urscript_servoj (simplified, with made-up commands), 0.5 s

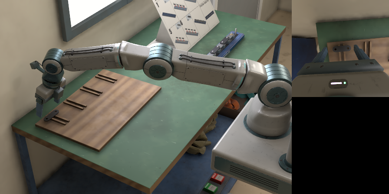R joints -28 73 -10 27 3 64 24, 783 313 66, 31 0 -95, 2 -100 0, 88. Torso joints 494. Base. Camera -254 1257 1058, 44 -69 -58, -85 -53 -2
servoj([-0.4849, 1.2729, -0.1798, 0.4720, 0.0440, 1.1185, 0.4225])
rq_move(51)
set_torso([0.494])
set_base([0.000, 0.000, 0.0000])

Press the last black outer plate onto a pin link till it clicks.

servoj([-0.4774, 1.2686, -0.1679, 0.5329, 0.0508, 1.0619, 0.4044])
set_base([0.000, 0.000, 0.0004])
